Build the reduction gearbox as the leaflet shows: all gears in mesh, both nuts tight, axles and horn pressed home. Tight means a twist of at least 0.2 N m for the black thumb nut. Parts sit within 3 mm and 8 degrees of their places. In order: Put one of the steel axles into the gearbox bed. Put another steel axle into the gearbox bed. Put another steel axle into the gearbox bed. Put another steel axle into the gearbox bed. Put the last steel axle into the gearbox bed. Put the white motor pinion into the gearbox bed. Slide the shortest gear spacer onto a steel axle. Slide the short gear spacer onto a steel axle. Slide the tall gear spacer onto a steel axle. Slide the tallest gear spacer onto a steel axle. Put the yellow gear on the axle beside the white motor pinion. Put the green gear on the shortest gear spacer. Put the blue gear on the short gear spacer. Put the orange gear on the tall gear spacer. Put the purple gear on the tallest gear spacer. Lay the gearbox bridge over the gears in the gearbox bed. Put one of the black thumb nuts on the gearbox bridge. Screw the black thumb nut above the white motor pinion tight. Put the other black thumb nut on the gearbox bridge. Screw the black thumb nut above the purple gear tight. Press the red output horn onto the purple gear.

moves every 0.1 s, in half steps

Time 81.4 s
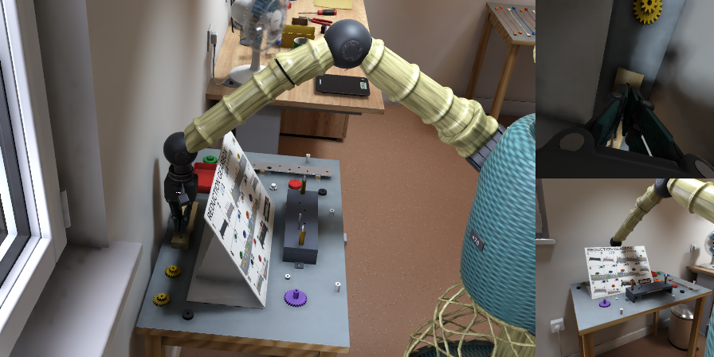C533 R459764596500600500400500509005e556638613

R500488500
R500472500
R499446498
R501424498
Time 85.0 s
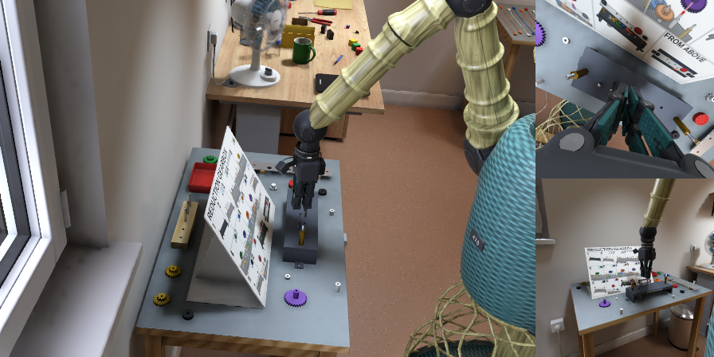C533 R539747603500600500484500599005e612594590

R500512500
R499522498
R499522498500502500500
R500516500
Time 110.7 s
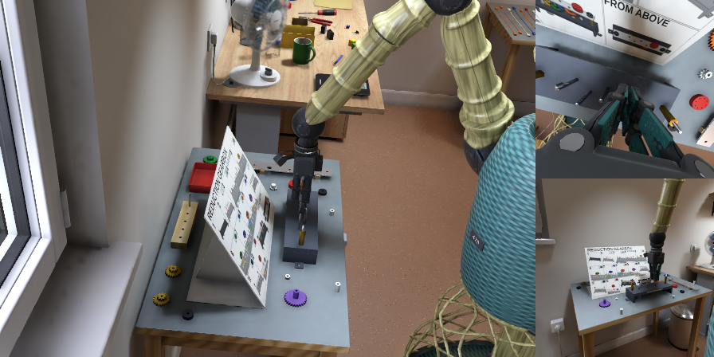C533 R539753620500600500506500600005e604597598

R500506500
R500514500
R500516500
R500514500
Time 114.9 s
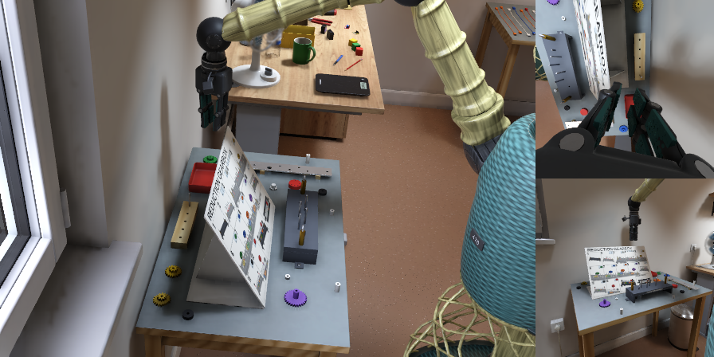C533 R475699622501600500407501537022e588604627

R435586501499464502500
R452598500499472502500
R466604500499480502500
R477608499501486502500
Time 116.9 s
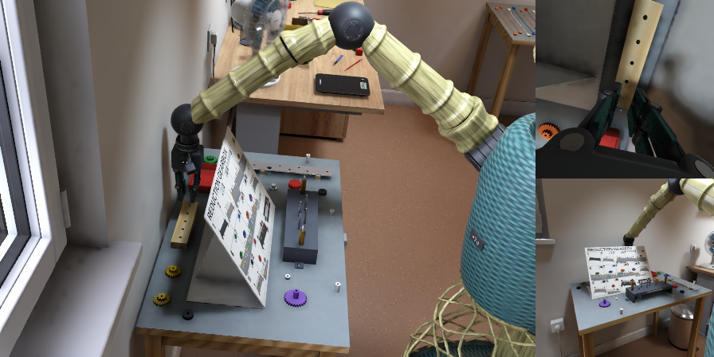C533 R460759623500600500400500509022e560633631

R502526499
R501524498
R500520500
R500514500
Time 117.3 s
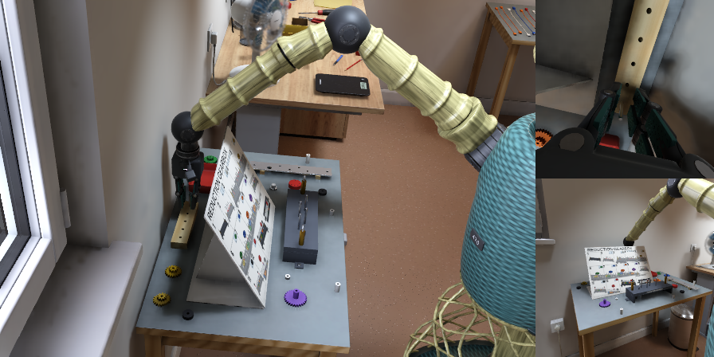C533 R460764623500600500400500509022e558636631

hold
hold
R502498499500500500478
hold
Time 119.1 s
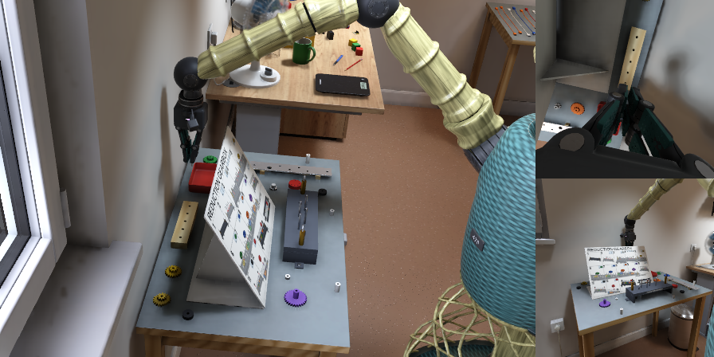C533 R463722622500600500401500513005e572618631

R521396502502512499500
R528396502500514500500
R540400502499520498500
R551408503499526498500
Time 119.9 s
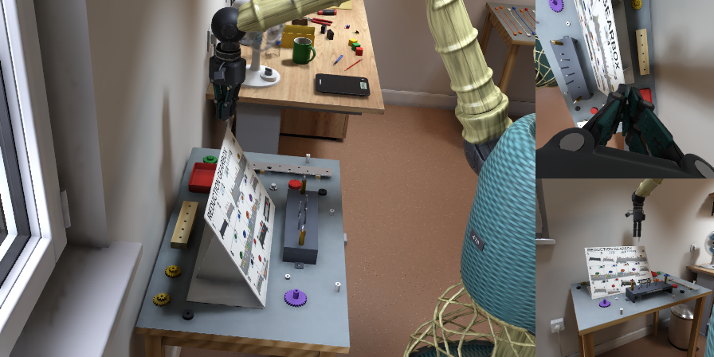C533 R488692624499600500416499554005e600597626

R592538506499548498500e561466459
R590556506499546498500e551474460
R585568506501542498500
R581572505501538498500
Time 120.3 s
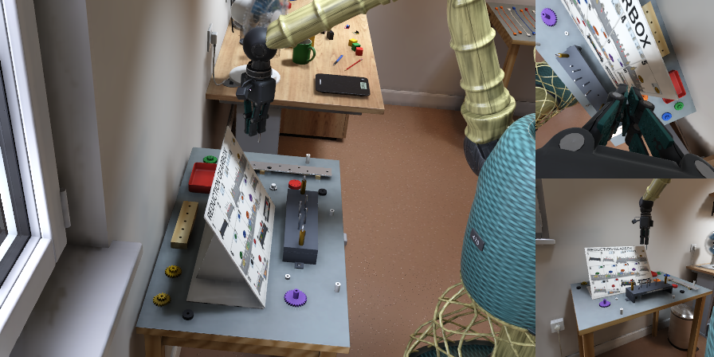C533 R505703625500600500436500577005e611590617

R575576505500536500500
R570580504500536500500
R566584505499534498500
R564586504501532498500
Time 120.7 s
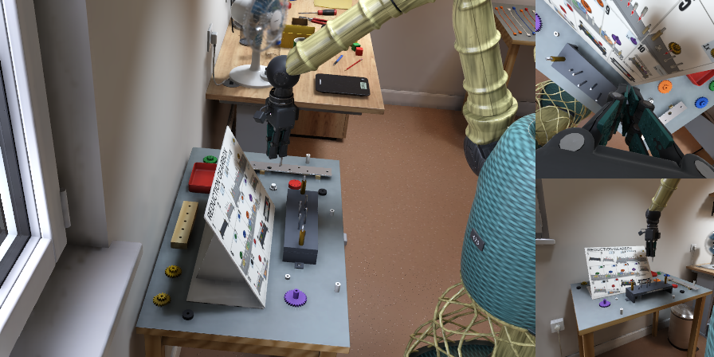C533 R522724626500600500462500593005e614590611

R562588504502530499500e484510469
R557586504500528500500e479512477
R547578503500524500500
R535566504500518500500
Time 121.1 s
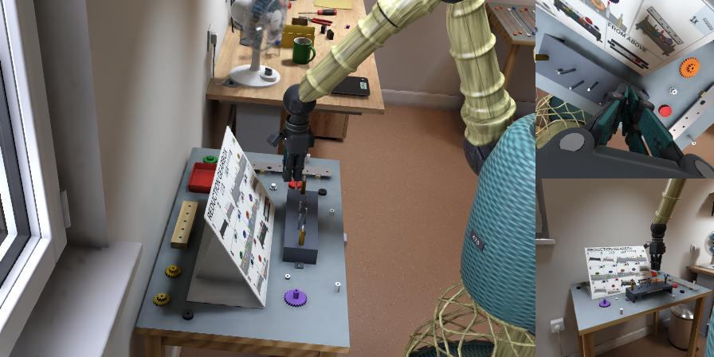C533 R533741627500600500480500598005e609592607

R521542502500510500500
R510520499500504500500
R504506499
hold
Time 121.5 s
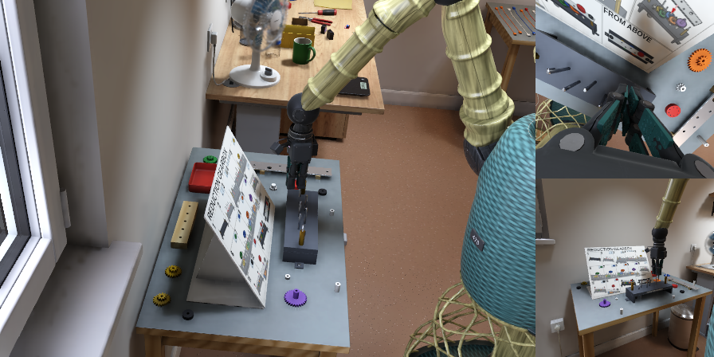C533 R536747627500600500485500599005e606594607

hold
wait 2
R499510498
R500520500
R500522500
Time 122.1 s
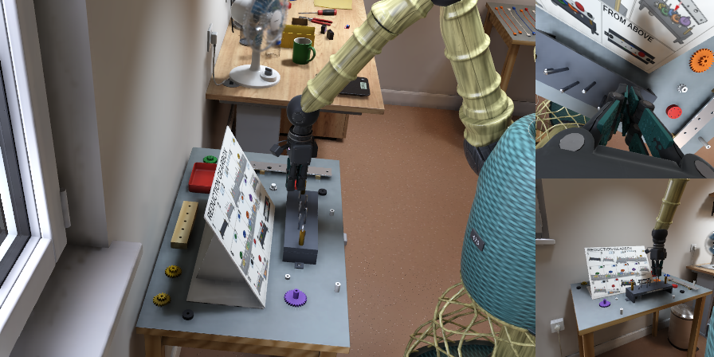C533 R535749627500600500484500599005e604595607

R500518500500502500500
R502512499500508500500
R501506502500514500500
R501504504500518500500
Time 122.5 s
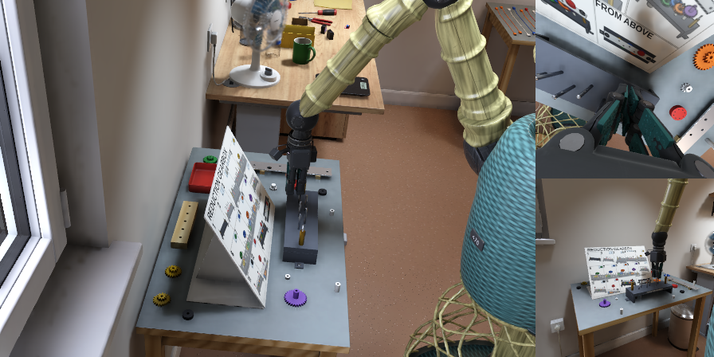C533 R535752627500600500490500600005e602596607

R501506502500518500500
R501506502502518499500
R501506502502518499500
hold
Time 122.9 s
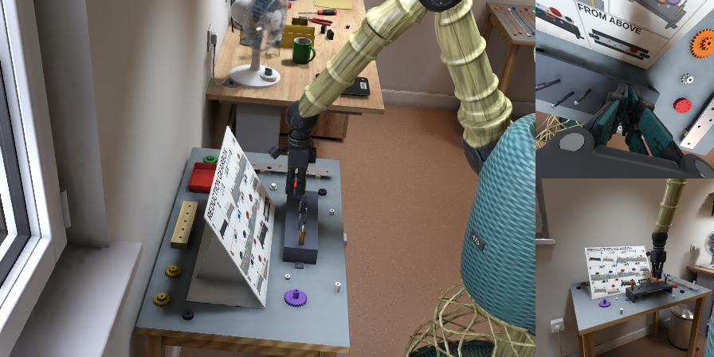C533 R535752628501600500504500600005e601597604

R500508500501504502500
hold
hold
R500498500
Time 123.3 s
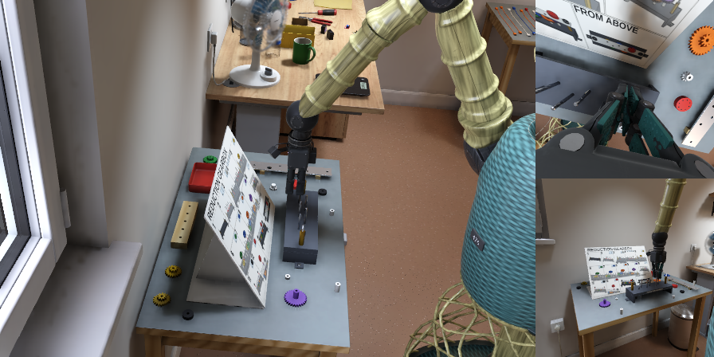C533 R535752628500600501506499600005e601597603

R500492500
R500490500
hold
hold
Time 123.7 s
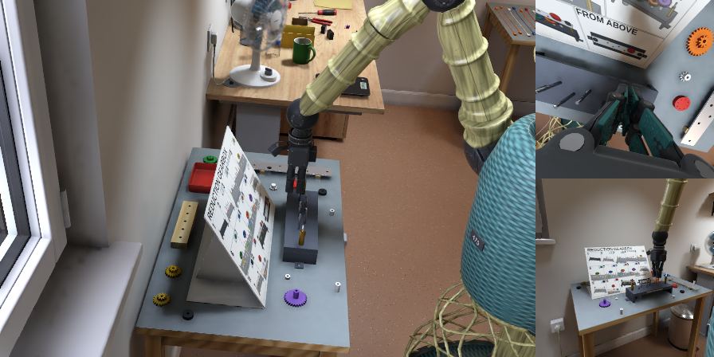C533 R535751628500600501506499600005e602597603

hold
R503502497499486498500
R505504494498476499500
R501506498
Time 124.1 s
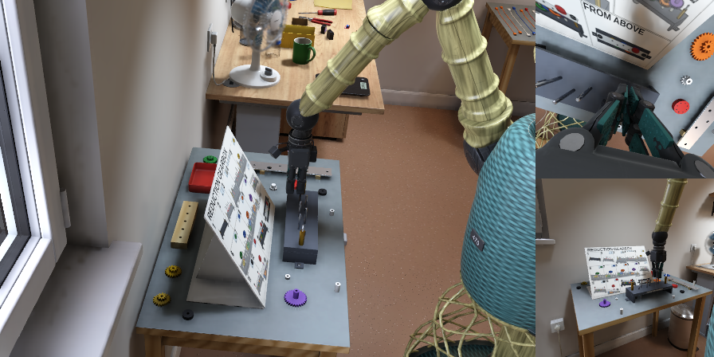C533 R536752628500600500497500600005e602596606

R501506502500504500500
R501506502502514499500
R501506502500516500500
R500504500501512502500
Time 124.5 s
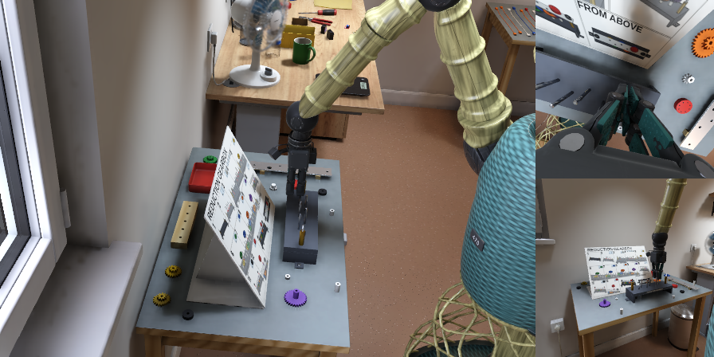C533 R536753628501600500504500600005e600597605

hold
hold
hold
hold
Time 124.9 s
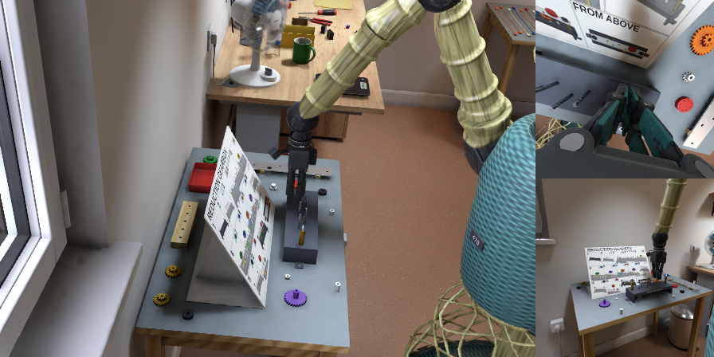C533 R536753628500600500506500600005e600597604

R500506500
R500514500
R500516500
R502512499
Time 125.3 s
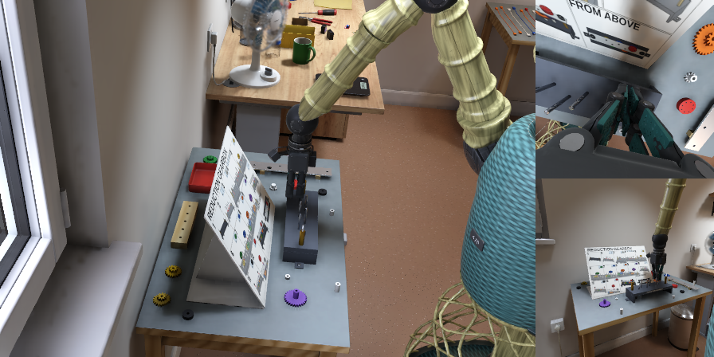C533 R536755628500600500506500600005e599598605

R500512500
R500516500
hold
hold
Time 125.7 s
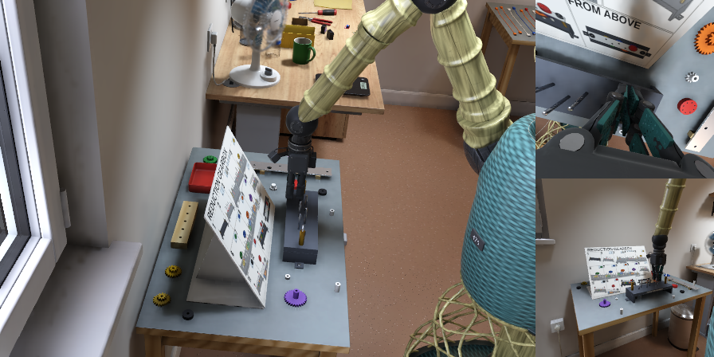C533 R536756628500600500506500600005e598599605

hold
R500502500
R500496500
hold
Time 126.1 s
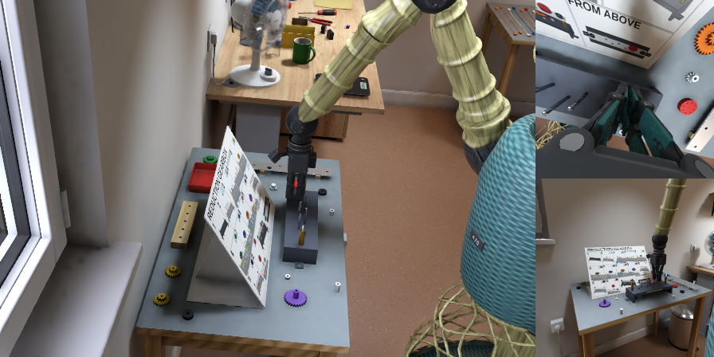C533 R536756628500600500506500600005e598598605

hold
R500496500500500500512
hold
hold
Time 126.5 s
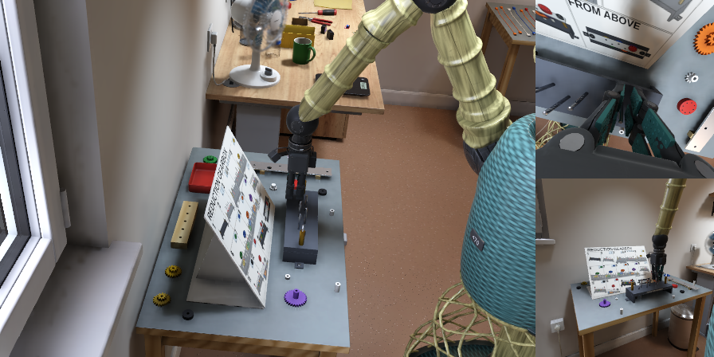C533 R536756628500600500506500600018e599598605

hold
hold
hold
R500484500
R500466500e525488484
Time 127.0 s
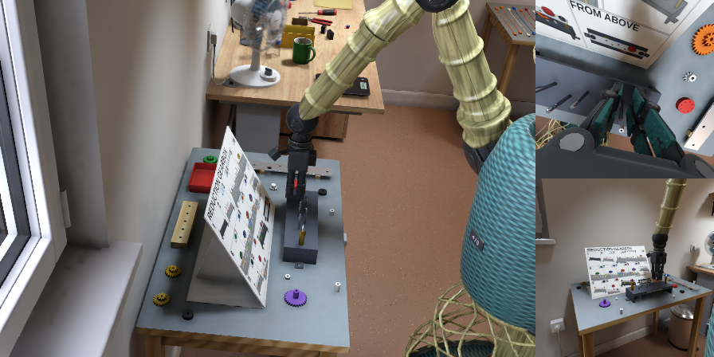C533 R536753628500600500506500600018e600598605

R500440500
R497424503500500500511
R491430517500498500500
R484452530
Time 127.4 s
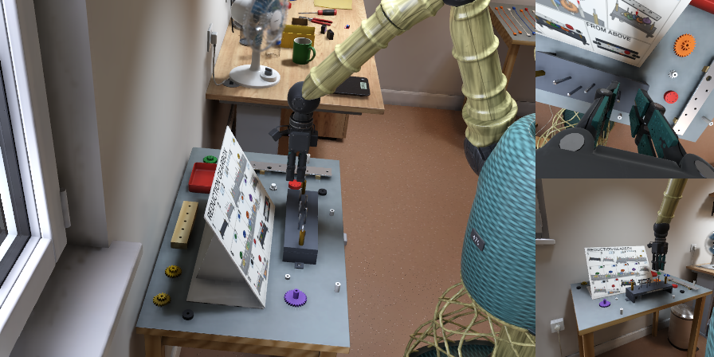C533 R535739631499600500505500600029e610593602

R473486548499498498500
R463512565499496498500
R460538575500494500500
R460554577
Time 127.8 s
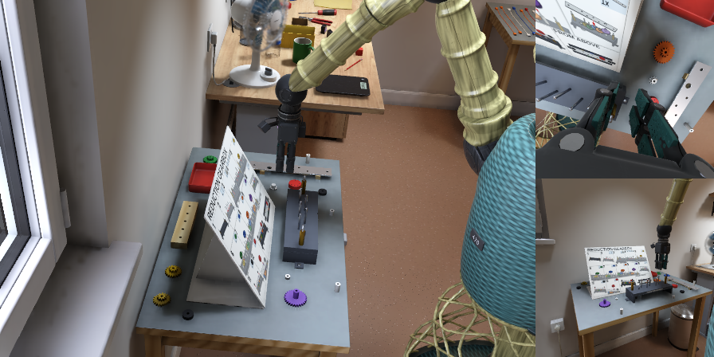C533 R527743645500600499502501600029e603595613

R461566572502496499500e425544556
R464574567502496499500e424548554
R467576558501496502500e433548554
R475570547
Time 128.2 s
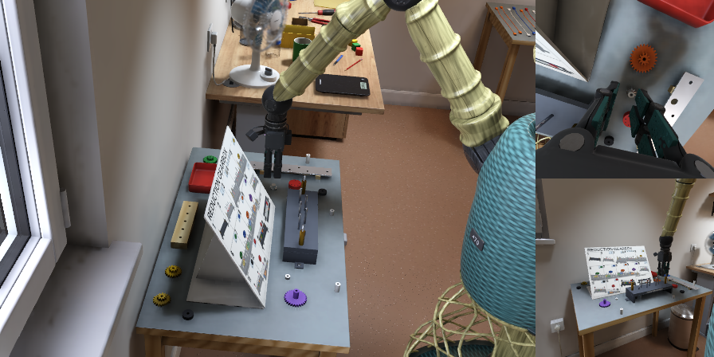C533 R519759659501600499499501600029e587605626

R486550529
R495526510
R500508500
hold
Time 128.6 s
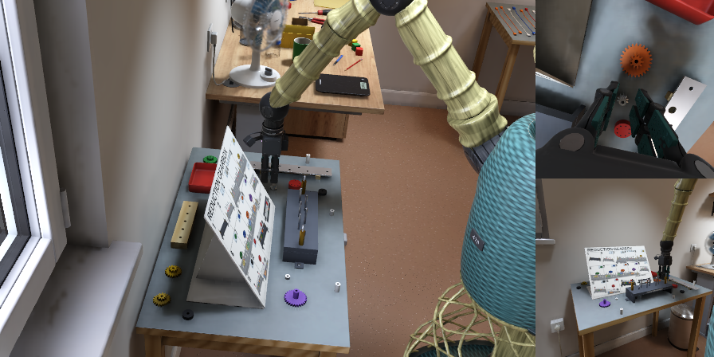C533 R518764662500600500499500600029e581610630

hold
hold
R502516499500498500500
R501534502
R501538502
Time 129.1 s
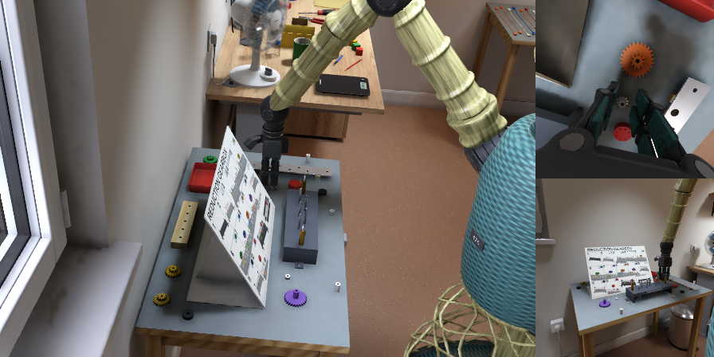C533 R518768662500600500498500600029e579612632

R500528500
R501512498
hold
hold
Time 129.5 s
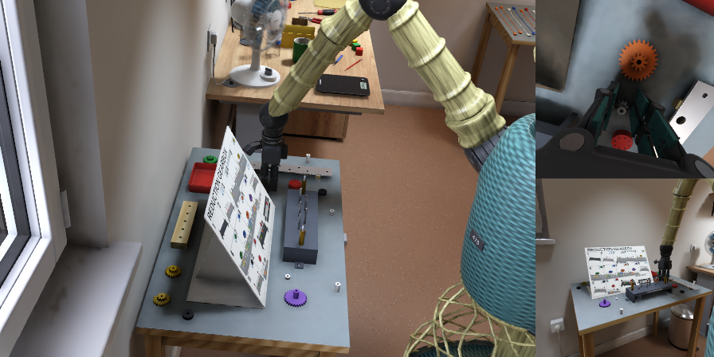C533 R518772662500600500498500600029e577614633

R500500500500500500481
hold
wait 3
R502500499500500500496
hold
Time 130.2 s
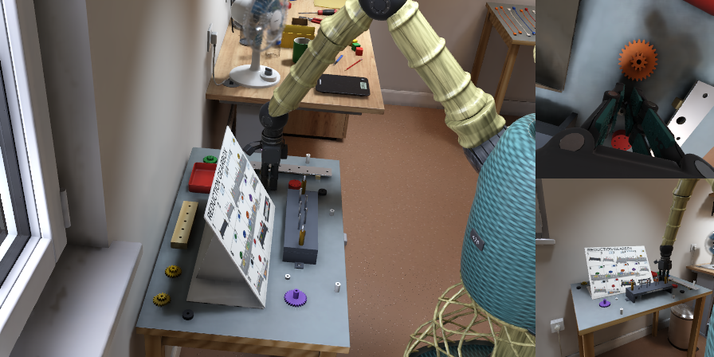C533 R518772662500600500498500600013e577614633

hold
hold
R499490498
R499476498
R501454496
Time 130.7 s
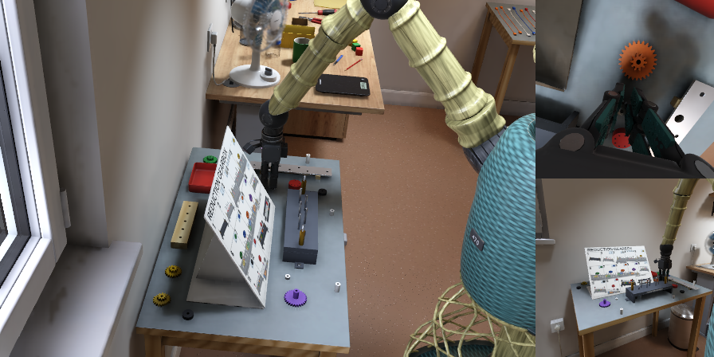C533 R518770662500600500498500600013e578613632

R503434491
R506416477
R510408464502498499500
R517412445502496499500
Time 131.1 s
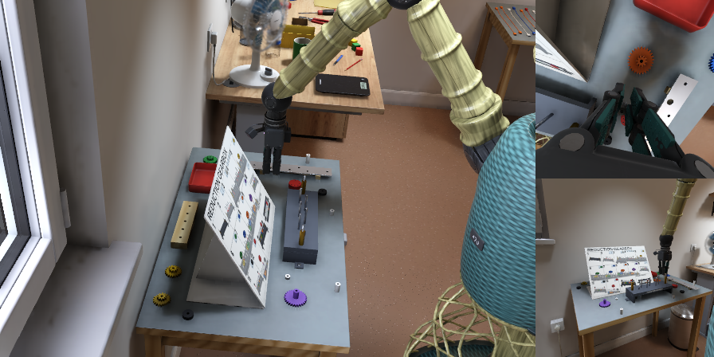C533 R519753658500600500498500600013e590603625

R520424429500496500500e562458435
R525442415499496498500e557468433
R526456405499494498500e554474436
R529470402499494498500e548480438
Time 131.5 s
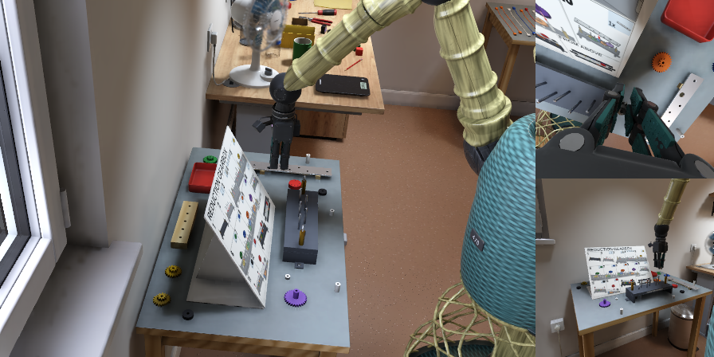C533 R524739640500600501494499600013e603595610

R530480397498494499500e545484441
R531494395498494499500
R529502395498494501500
R529510395498494501500
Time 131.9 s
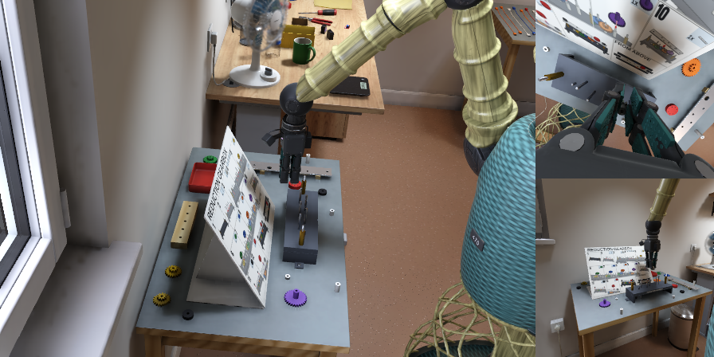C533 R531737617500600501490499599013e612593596

R530516397498494499500
R530528399499494498500
R526534406500494500500e505512448
R519534432e496512466
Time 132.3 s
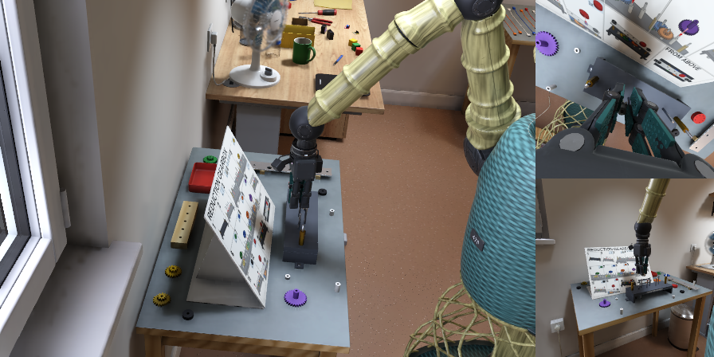C533 R536741598500600501486499599013e615594584

R513530461e489510484
R506524484e487508498
R501514496e489504503
R499506498e493502504
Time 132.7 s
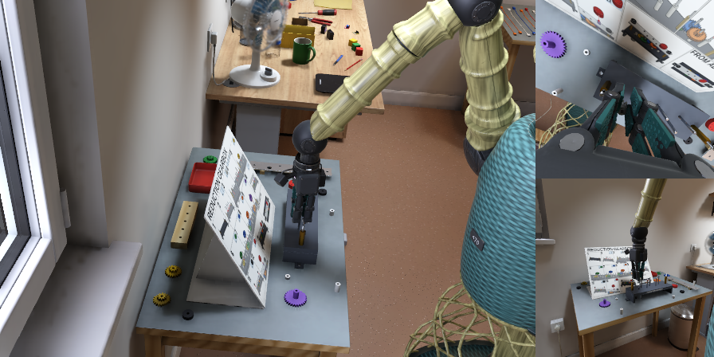C533 R538747590500600500485500599013e613596582

Re498500501
R500500500
hold
hold
R500508500
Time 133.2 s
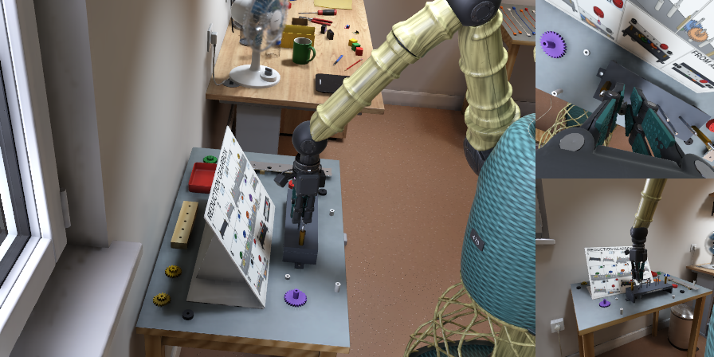C533 R538747590500600500485500599013e613596582

R500518500
R500524500
R502522499498498501500
R502518499
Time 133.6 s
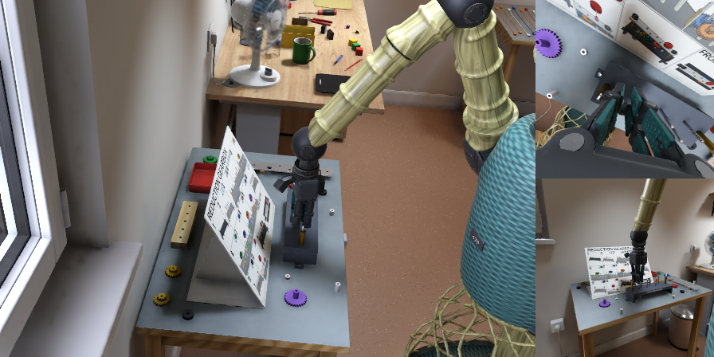C533 R538752590500600500485500599013e609598583

R500514500500502500500
R499510498500508500500
R500508500500512500500
R501506502500516500500e498508480
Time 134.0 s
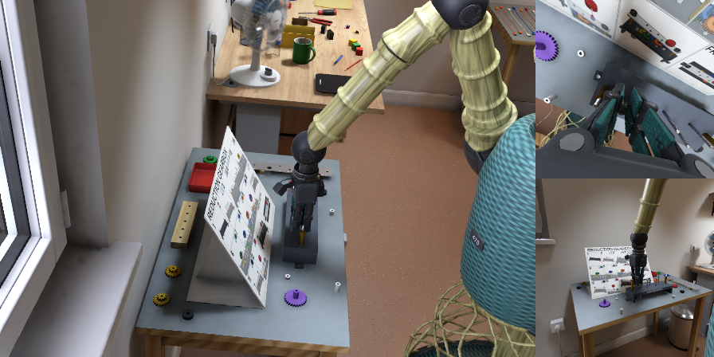C533 R538755590500600500490500599013e607599582

R501506502500518500500
R501504502500520500500
R501504504500518500500
R501504502500510500500
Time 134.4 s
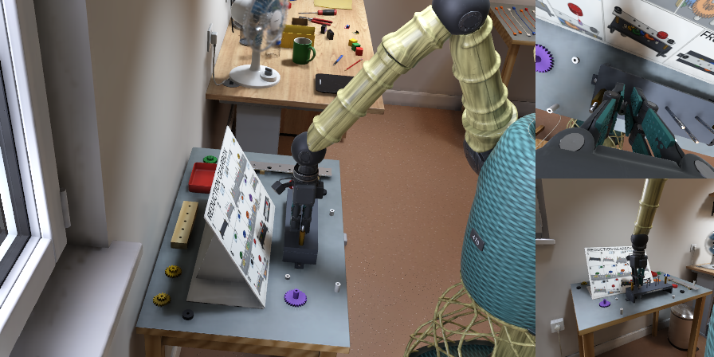C533 R538755590500600500502500600013e607600579

R500502500502504499500
hold
hold
R500512500
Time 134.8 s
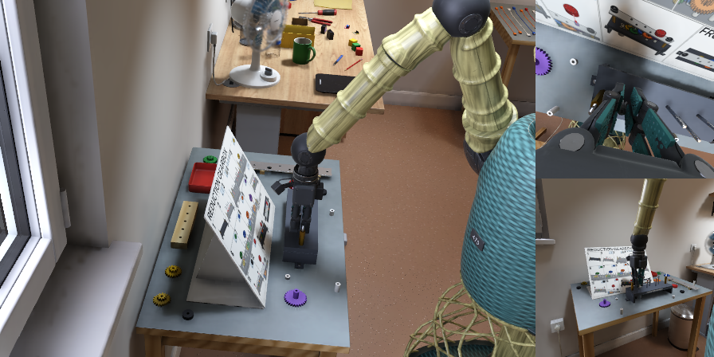C533 R538756590500600500506500600013e607601577

R500522500
R500518500
hold
R502500499
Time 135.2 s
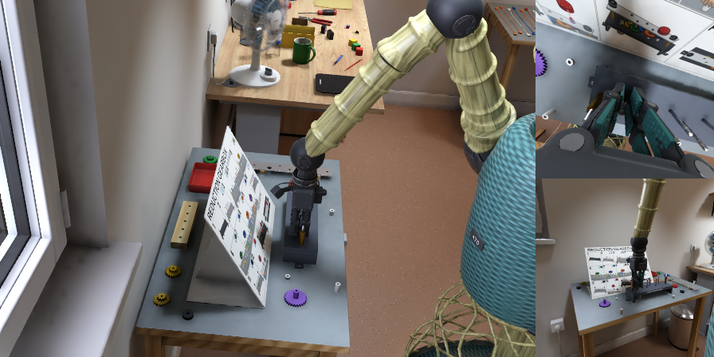C533 R538759590500600500506500600013e604602578

hold
R502500499500500500510
R502500499500500500507
hold
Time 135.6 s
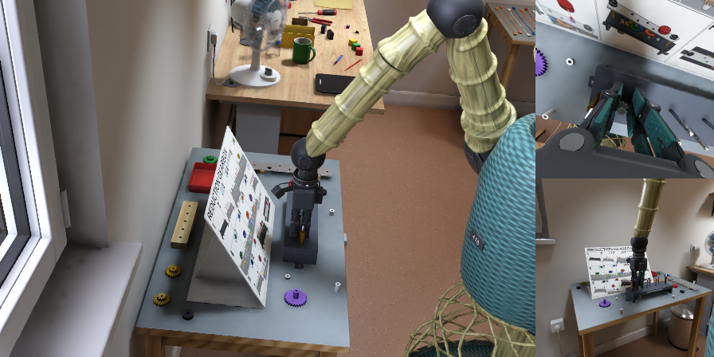C533 R538759590500600500506500600023e604602578

hold
hold
hold
R500490500
R500478500
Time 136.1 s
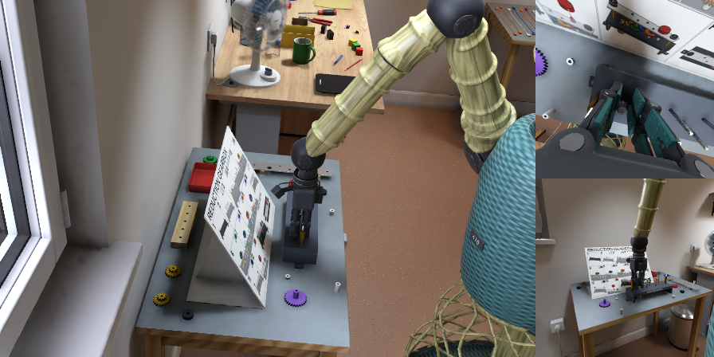C533 R538758590500600500506500600020e605602578

R500458500
R499442498e541470525
R498428494e549468525
R494426487499500498506
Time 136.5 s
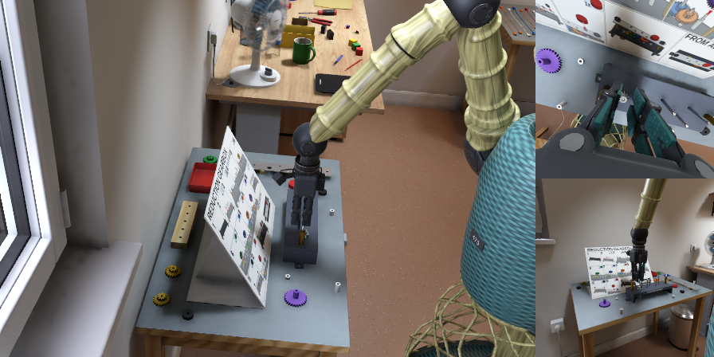C533 R538746590500600500506500600020e614596581

R486438467e537482506
R479456446500500500500e515488521
R472484433e491500511
R469510424e468514499
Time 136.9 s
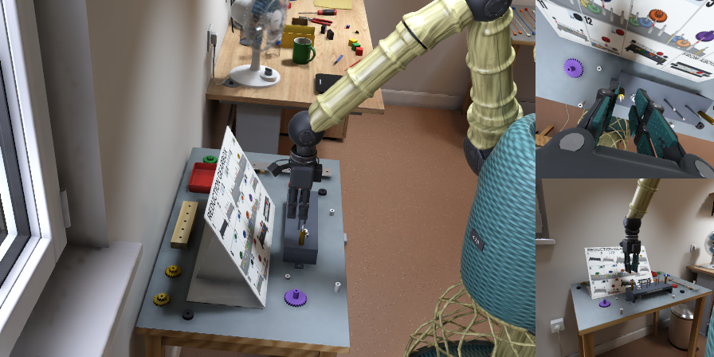C533 R534737580500600500506500600026e618594582

R471542423e447526491
R475566432
R481586449
R487592464
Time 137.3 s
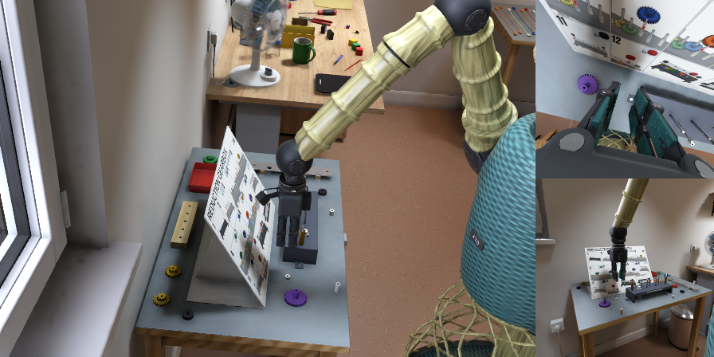C533 R528750565500600501506499600026e606602577

R494584479
R497568490
R499546498
R500528500
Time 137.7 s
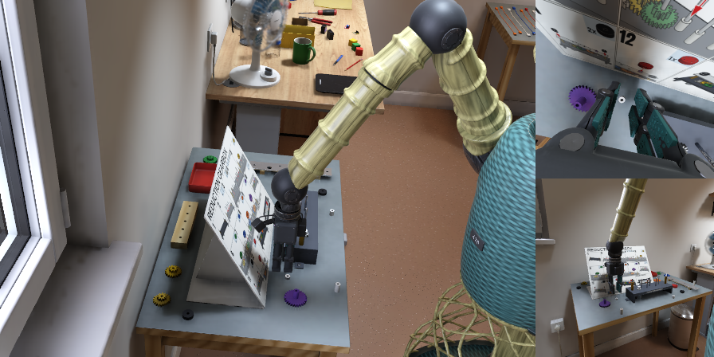C533 R526765562500600500506500600026e595610573

hold
R500502500
hold
hold
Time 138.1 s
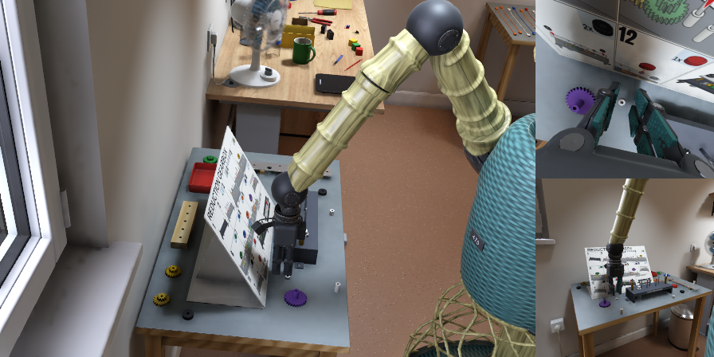C533 R526767562500600500506500600026e594610573

R502518499
R504534499
R502534499
R500524500
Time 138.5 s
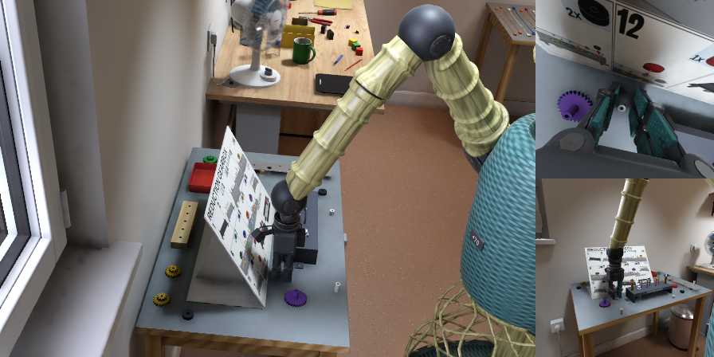C533 R527773562500600500506500600026e591613573

R500510500
hold
R502500499
R502500499500500500483
